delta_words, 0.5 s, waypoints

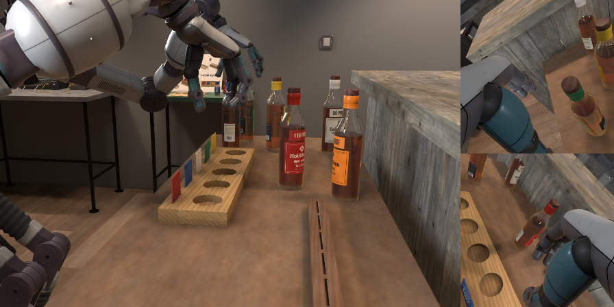R -30 111 857, 3 100 0, 88 -2 48, 48, tips 21 24 153, 30 92 155, 6 92 154. L 30 97 1534, 0 100 0, -100 0 1, 119, tips 21 14 152, 30 -130 154, 6 -130 154. Camera 335, 0 25 97, 100 0 0

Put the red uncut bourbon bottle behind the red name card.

R right 61 up 50 away 38 ccw 28 tipleft 2 open 14t500493500i500508500m500506500 L right 0 tipaway 0
